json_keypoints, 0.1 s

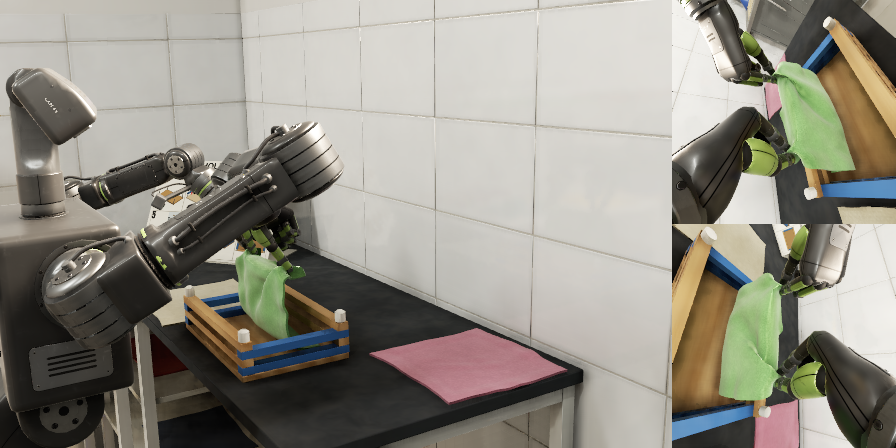R 444 81 176, 36 -21 -91, 50 87 0, 0, tips 11 39 125, 16 54 126, 6 45 63, -10 43 56, -22 42 51. L 445 245 175, 45 12 -89, -26 97 0, 0, tips 15 -38 125, 17 -53 126, 6 -45 63, -10 -43 56, -22 -42 51. Base. Camera -138 -1168 549, 47 85 -21, 87 -49 -3
{"right": {"points": [400.5, 106.3, 285.0, 438.9, 72.1, 176.1, 448.9, 89.5, 176.0], "thumb": [11.3, 39.1, 125.0], "index": [16.1, 54.4, 126.4], "middle": [6.1, 44.9, 62.6], "ring": [-9.7, 43.4, 55.6], "little": [-21.9, 41.7, 50.9]}, "left": {"points": [391.2, 230.7, 281.6, 442.4, 255.1, 175.3, 447.6, 235.8, 175.3], "thumb": [14.8, -37.7, 125.3], "index": [16.6, -53.3, 126.2], "middle": [6.0, -44.7, 62.7], "ring": [-10.0, -43.3, 55.8], "little": [-21.9, -42.1, 50.9]}, "base": [0.0, 0.0, 0.000]}

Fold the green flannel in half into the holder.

{"right": {"points": [387.8, 105.8, 270.5, 425.8, 70.5, 161.8, 436.1, 88.3, 161.5], "thumb": [17.6, 66.1, 113.6], "index": [21.2, 28.5, 115.1], "middle": [6.1, 44.6, 63.2], "ring": [-9.8, 43.6, 55.4], "little": [-21.5, 41.4, 51.2]}, "left": {"points": [378.1, 232.6, 267.4, 429.1, 257.7, 161.2, 434.3, 238.4, 161.1], "thumb": [17.4, -63.6, 114.3], "index": [21.1, -27.2, 114.3], "middle": [6.0, -44.5, 63.3], "ring": [-10.2, -43.0, 55.7], "little": [-21.3, -41.3, 51.4]}}
